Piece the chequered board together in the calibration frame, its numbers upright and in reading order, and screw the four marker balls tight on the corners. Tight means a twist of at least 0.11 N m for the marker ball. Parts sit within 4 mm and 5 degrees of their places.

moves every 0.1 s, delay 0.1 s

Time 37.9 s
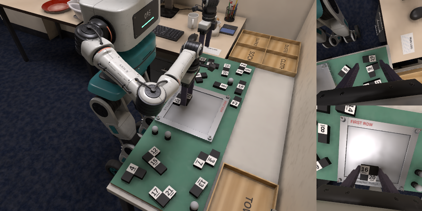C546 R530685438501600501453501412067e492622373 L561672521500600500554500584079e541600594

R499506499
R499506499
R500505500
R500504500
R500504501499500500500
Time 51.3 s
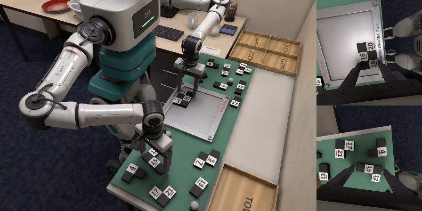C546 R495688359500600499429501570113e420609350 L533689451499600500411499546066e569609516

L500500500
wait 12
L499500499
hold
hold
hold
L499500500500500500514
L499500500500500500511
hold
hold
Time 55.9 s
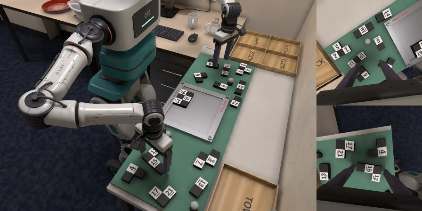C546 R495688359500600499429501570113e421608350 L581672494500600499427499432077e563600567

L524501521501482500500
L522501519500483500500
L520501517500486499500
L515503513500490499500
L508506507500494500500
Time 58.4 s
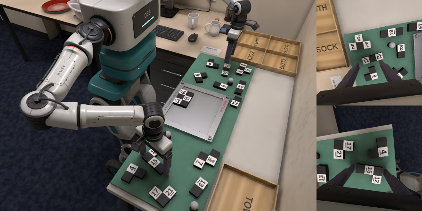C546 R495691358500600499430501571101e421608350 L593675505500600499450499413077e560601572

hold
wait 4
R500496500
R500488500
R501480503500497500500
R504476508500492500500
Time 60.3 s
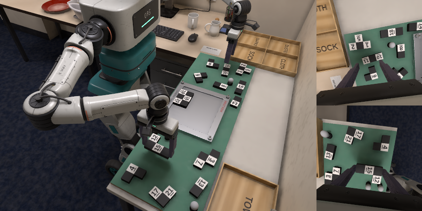C546 R499678367501600499412501548101e424608349 L593675505500600499450499413077e560601572

R509496519500482500500
R510497518500482500500
R510498518501481500500
R509498519501481500500
R509498519500482500500
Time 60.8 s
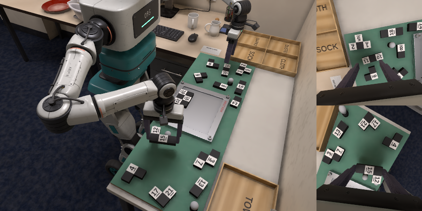C546 R504677379501600500401501510101e434610348 L593675505500600499450499413077e560601572

R509499518500482500500
R509500519500482500500
R509500519500482500500
R509500519500482500500
R508500518500482500500
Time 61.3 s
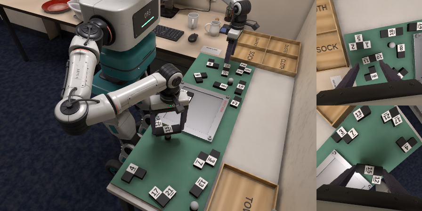C546 R508676388501600500402501479101e443612349 L593675505500600499450499413077e560601572

R508500518500482499500
R509500518501482499500
R509500518501481500500
R508500518500482500500
R508500518500482500500
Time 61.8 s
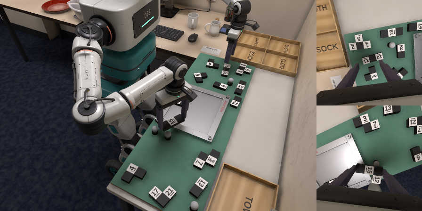C546 R513676399501600500418501443101e455615351 L593675505500600499450499413077e560601572

R508500518500482500500
R509500519500482500500
R510499519500482500500
R509499518500482500500
R509500518500482500500
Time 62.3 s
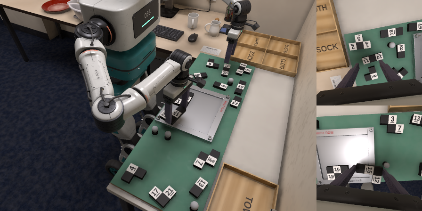C546 R517676409501600501443501418101e466617354 L593675505500600499450499413077e560601572

R509500519500481499500
R509500519500481499500
R509500518501482500500
R509500518501482500500
R508500519500482500500
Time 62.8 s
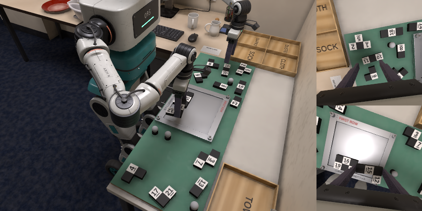C546 R522676419501600501475502403101e477617360 L593675505500600499450499413077e560601572

R508500518500482500500
R509499518500482500500
R509499519500482499500e518496511
R509500519500482499500e517495512 Le500498500
R509500518500482500500
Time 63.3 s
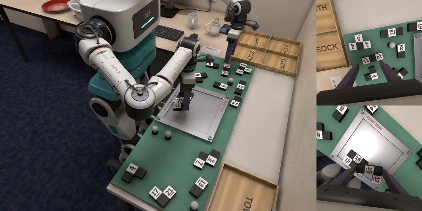C546 R526676429501600501511501401101e487616366 L593675505500600499450499413077e560601572

R509500518501482500500
R509500518501482500500
R509500518500482500500
R509501518500482499500
R509501519500482499500
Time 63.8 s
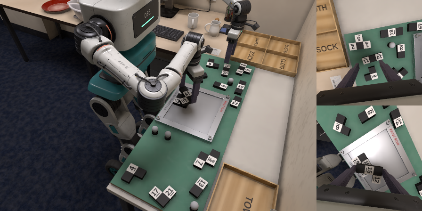C546 R531677439500600501544501410101e495616374 L593675505500600499450499413077e560601572

R509500518500482500500
R509500518500481500500
R509501518500481500500
R509502518500482499500
R509502518501482499500
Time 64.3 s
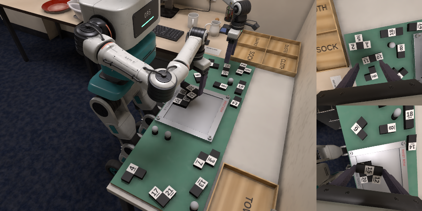C546 R536677449499600501573501432101e502615383 L593675505500600499450499413077e560601572

R509503518501482500500
R507506516500485500500
R505511512500489500500
R503514507500493499500
R501513503
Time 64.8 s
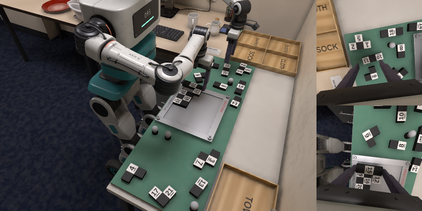C546 R540682456499600501588501453101e506616390 L593675505500600499450499413077e560601572

R500509500
R500503499500500500500
hold
hold
R500501500
R500502499
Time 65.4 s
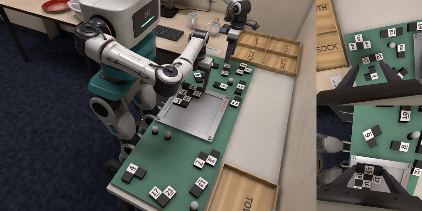C546 R540684456500600501588501453101e506617390 L593675505500600499450499413077e560601572

R500503499500500501500
R500503499
R500504500
R500505500
R499505500
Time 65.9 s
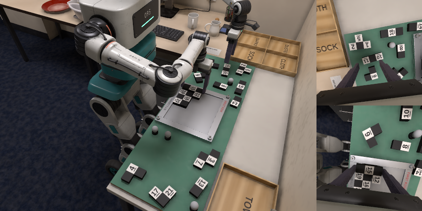C546 R540686456499600501588502453101e506618390 L593675505500600499450499413077e560601572

R499504500
R500503500
R500503500
hold
R499501501
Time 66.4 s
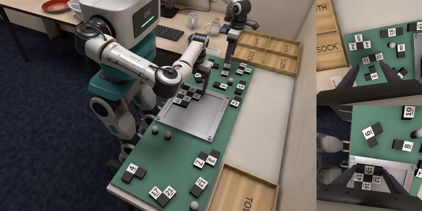C546 R540688456499600501588502453101e505619390 L593675505500600499450499413077e560601572

hold
R500501500
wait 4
R500500500500500500514
R500500500500500500509
hold
hold
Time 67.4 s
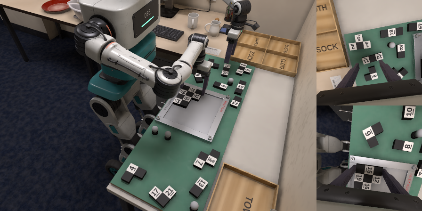C546 R540689456499600501588501453104e505619390 L593675505500600499450499413077e560601572

R500495500
R500487500
R499481495500503500500
R496480486500510500500
R493483479500516500500
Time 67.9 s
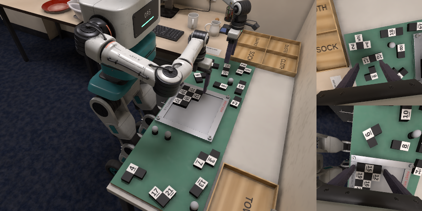C546 R539682454499600501586501450110e504616387 L593675505500600499450499413077e560601572

R492489476500518501500
R494494482500514501500
R497498491
R499500498500501500500
hold
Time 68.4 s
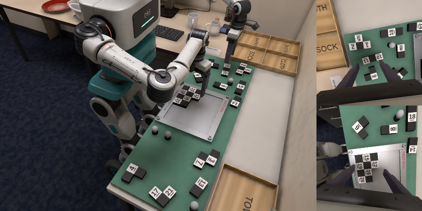C546 R536678446499600502573502432110e500615380 L593675505500600499450499413077e560601572

hold
hold
R497499489500508500468
R493497479500516500500
R492497475500518500500
R492497476500518500500
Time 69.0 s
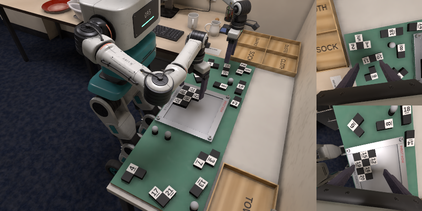C546 R534677440500600502561502421100e496615374 L593675505500600499450499413077e560601572

R492498476500518501500
R492499476500518501500
R492499476500518500500
R492499476499518500500
R492499476499518501500
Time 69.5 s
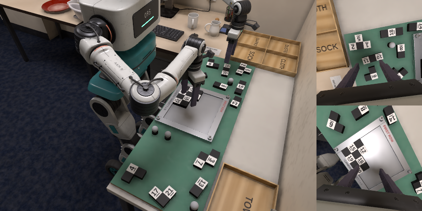C546 R530676428500600502534502406078e487615367 L593675505500600499450499413077e560601572

R492499476500518501500
R492500476500518500500
R492500477500518500500
R492500477500518500500
R492500476500518500500
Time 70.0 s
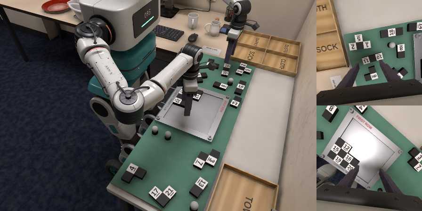C546 R526676414501600502496502400078e474615358 L593675505500600499450499413077e560601572

R492500476500518500500
R492500476500518501500
R492501476499518501500
R492501476499518500500
R492500476500518500500
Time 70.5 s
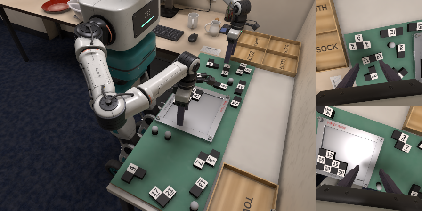C546 R522676401501600501461502408078e462614353 L593675505500600499450499413077e560601572

R492499476500518500500
R492500476500518500500
R492501476500518500500
R492500476500518500500
R492500476499518500500
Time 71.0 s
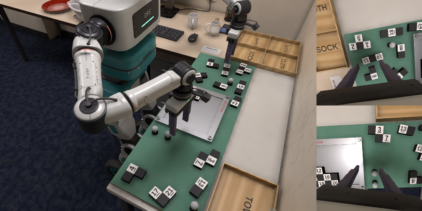C546 R517676388502600501432502427078e451613350 L593675505500600499450499413077e560601572

R492500476499518501500
R493500476500518501500
R492500475500518500500
R491500475500518500500
R492500476500518500500
